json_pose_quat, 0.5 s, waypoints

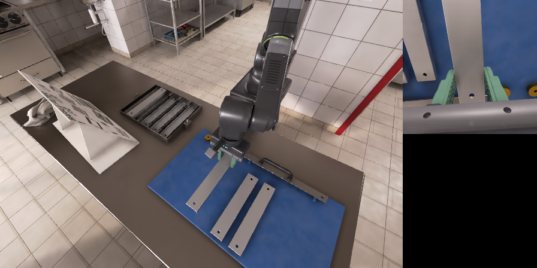R 616 101 969, 0 0 -100, -4 -100 0, 39. Base. Camera 923 223 1510, -51 -37 -78, -57 82 -2
{"arm": {"position": [0.616, 0.101, 0.969], "rotation": [0.001, 1.000, -0.020, 0.000], "gripper": 0.039}, "base": [0.000, 0.000, 0.000]}

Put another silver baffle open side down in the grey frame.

{"arm": {"position": [0.544, -0.072, 0.970], "rotation": [0.001, 1.000, -0.016, -0.001], "gripper": 0.000}}
